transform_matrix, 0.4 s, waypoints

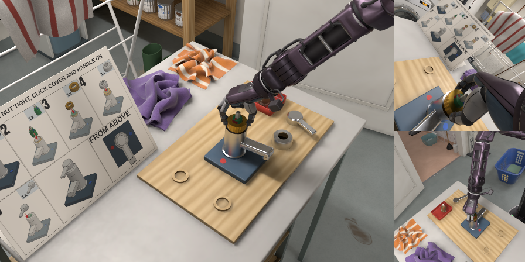R 427 -480 996, 0 1 -100, 98 -20 0, 40, tips 6 13 104, 22 64 105, 6 66 105, -8 34 49, -18 33 44. Base. Camera 427 247 1683, 9 -70 -71, -99 -14 1
matrix: 0.197 0.980 0.002 0.427 0.980 -0.197 0.006 -0.480 0.007 0.000 -1.000 0.996; gripper: 0.040; thumb: 0.006 0.013 0.104; index: 0.022 0.064 0.105; middle: 0.006 0.066 0.105; ring: -0.008 0.034 0.049; little: -0.018 0.033 0.044
base: 0.000 0.000 0.000

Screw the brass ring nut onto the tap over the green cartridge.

matrix: 0.320 0.947 0.004 0.427 0.947 -0.320 0.004 -0.480 0.005 0.003 -1.000 0.995; gripper: 0.025; thumb: 0.022 0.045 0.095; index: 0.018 0.049 0.102; middle: 0.005 0.047 0.099; ring: -0.009 0.035 0.048; little: -0.018 0.035 0.043
